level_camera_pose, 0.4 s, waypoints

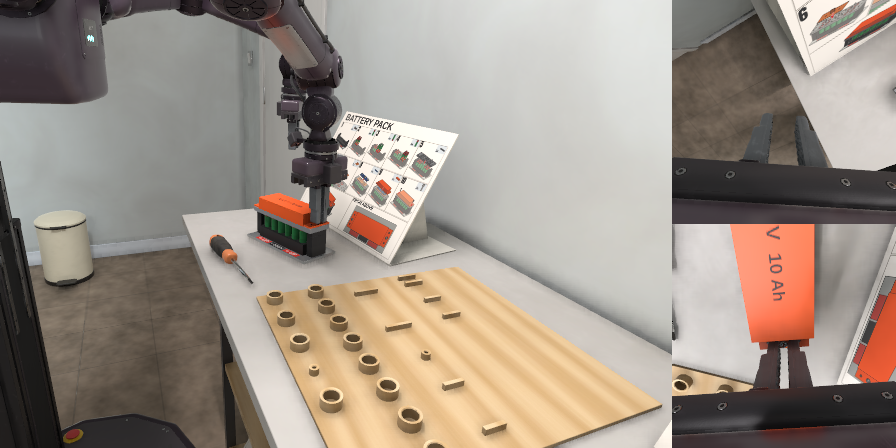R -22 294 864, 0 100 0, 70 0 71, 7. L -108 217 1247, 0 100 0, -12 0 -99, 23. Base. Camera 389, 2 34 94, 100 -5 0
R495573466500600500570500571007 L473554562500600500488500401023 B500500500

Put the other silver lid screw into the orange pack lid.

R495573466500600500570500571022
